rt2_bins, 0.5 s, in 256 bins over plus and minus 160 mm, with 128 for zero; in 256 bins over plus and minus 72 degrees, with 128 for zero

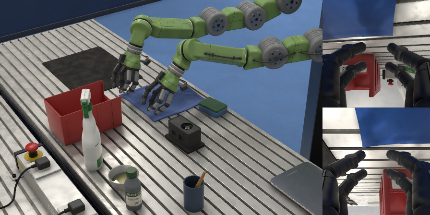R 821 -315 50, 44 2 -90, -3 100 0, 33, tips 18 -24 147, 18 24 147, -18 24 146, -18 -25 147. L 806 -124 53, 65 -9 -76, 15 99 1, 33, tips 18 25 147, 18 -24 146, -18 -24 146, -18 24 146. Camera 1649 1285 1055, -45 -72 -52, -83 55 -3

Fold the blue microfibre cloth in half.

0 129 128 106 128 128 128 189 128 128 128 128 128 128 128 128 128 128 128 128 132 127 106 128 128 128 188 128 128 128 128 128 128 128 128 128 128 128 128
